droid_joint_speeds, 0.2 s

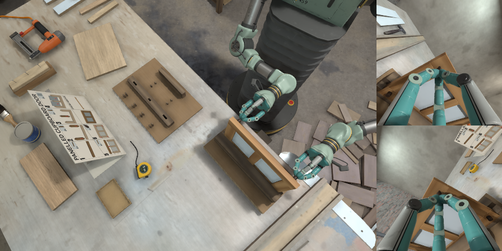R joints 36 0 -69 92 -22 -109 -69, 587 12 265, 96 -27 1, 1 0 -100, 0, tips 0 -6 146, 5 3 147, -5 3 147. L joints 60 56 -93 95 -47 -43 -34, 667 295 265, 97 -26 -1, 1 0 100, 0, tips 0 5 146, 5 -3 146, -5 -4 146. Torso joints 487. Base. Camera 983 67 1157, -25 -23 -94, -58 81 -4

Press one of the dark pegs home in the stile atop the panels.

[0.00, 0.00, 0.00, 0.00, 0.00, 0.00, 0.00, 0.73, 0.000, 0.000, 0.000, 0.000, 0.000, 0.000, 0.000, 0.000, 0.000, 0.02, -0.10, 0.02, -0.14, -0.03, 0.06, 0.02, 0.74, 0.000, 0.000, 0.000, 0.000, 0.000, 0.000, 0.000, 0.000, 0.000, 0.000, 0.000, 0.000, 0.00]
